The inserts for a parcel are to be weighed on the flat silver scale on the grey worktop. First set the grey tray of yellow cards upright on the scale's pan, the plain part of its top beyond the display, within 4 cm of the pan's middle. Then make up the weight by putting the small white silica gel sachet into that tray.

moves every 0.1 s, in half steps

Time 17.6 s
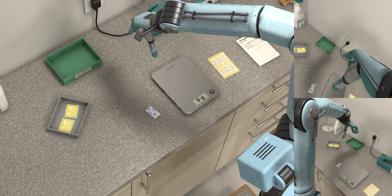C557 R507802500500600500440500580096t515488623i521606624m504606625r487607622l472604602e606720437

R502498499
Rt500499499i500502499
Rt500492497i500509496m500505498r500503499
Rt499485492i500517490m500514492r500509495l499505497
Rt501480487i500522485m500516489r500515490l499511492
Rt501484487i500517487m500515488r500517488l498518484
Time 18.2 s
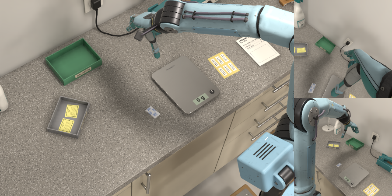C557 R507802500500600500440500580096t515474616i521620617m504618618r487615617l471609599e606720437

Rt499491492i500510491m500509492r500511491l499513488
Rt499495496i500504495m500508494r500508494
Rt500498497r500506495l499504495
Rt501500500i500498501m500501500r500502499l500501498
R491504494500498500500t500505504i500494505m500495504r500494504l502496505
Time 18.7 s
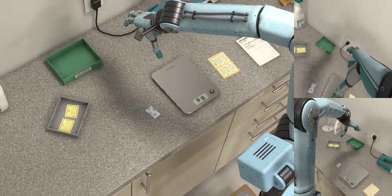C557 R507802500500600500440500580096t515464607i521629608m504630609r487630606l470623586e606720437

R476516489500494500500t500509508r500494505l502495506
R453532478500490500500t500505504i500494504m500494504r500494504l501495505
R432548468500484500500t500503502i500494504m500495504r500496504
R413560461500478500500m500495504r500496503
R404566457500474500500t500502501
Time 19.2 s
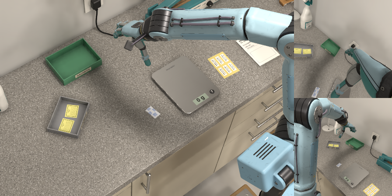C557 R496809495500600500433501574096t515471613i521619615m504621616r487621613l472615594e598722440

R400570455501470502500t500502501
R400570455501468502500t500502501i500501499
R400572455501468502500t500503501i500498501m500498500
R400570455500468500500t500501501i500500501m500500501
R399570454498468501500t500503501i500500501m500499500
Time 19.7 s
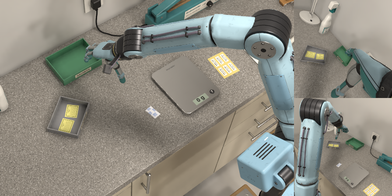C557 R474825486501600500418500557096t515475615i521618616m504619617r487620613l472615594e579730447

R400570455498468501500t500499500m500501500
R401574457499468503500t500499500
R402576456499468503500
R413584461501470502500
R423588466501474502500
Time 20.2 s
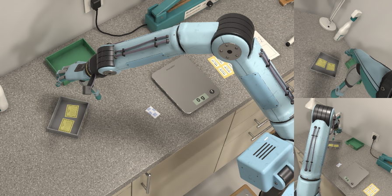C557 R452841476501600500406501535096t515475616i521619616m504619617r487620613l472615594e561743455

R443590475501478502500
R459584481499484503500
R478570488498490501500
R488556493
R498536497
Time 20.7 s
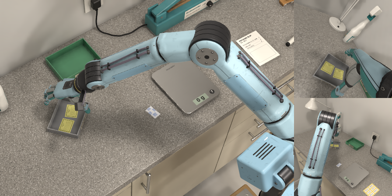C557 R443859473500600500403501524096t515475616i521619616m504619617r487620613l472615594e549754459

R502518499
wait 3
R502498499
hold
R502496499
hold
hold
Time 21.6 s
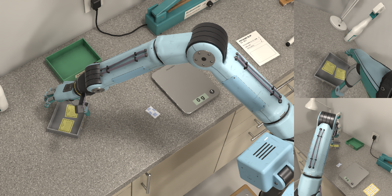C557 R443861473500600500403500524096t515475616i521619616m504619617r487620613l472615594e548755458

hold
R502512499
R502530499
R502550499
R502556499
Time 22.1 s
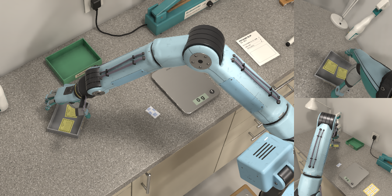C557 R443866473500600500403500525096t515475616i521619616m504619617r487620613l472615594e546757458

R499552498
R500542500
R500524500
hold
hold
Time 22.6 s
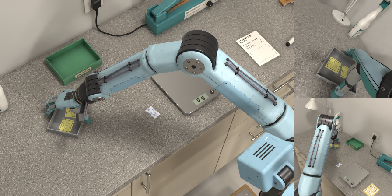C557 R443874473500600500403500525096t515475616i521619616m504619617r487620613l472615594e543761457

hold
Rt500502501i500497502m500498501r500499501l500498502
Rt500505503i500494504m500495504r500496503l500495504
Ri500494504r500495503
Ri500494503m500495503r500495503l500496503
Rt500502501i500494503m500494503r500495503l500496503
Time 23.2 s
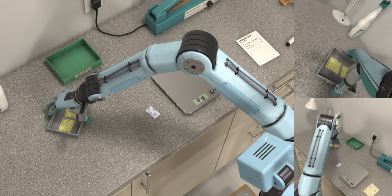C557 R443874473500600500403500524096t515480619i521611621m504614622r487614617l472609599e542761457

Rt500502501i500494503m500494503r500496503l500496503
Rt500502501m500495503r500496503l500495503
Rt500502501i500498501m500495502r500495503l500494503
Rt500500499i500501499m500495501r500494502l500496502
Rm500495501r500494501l500500501
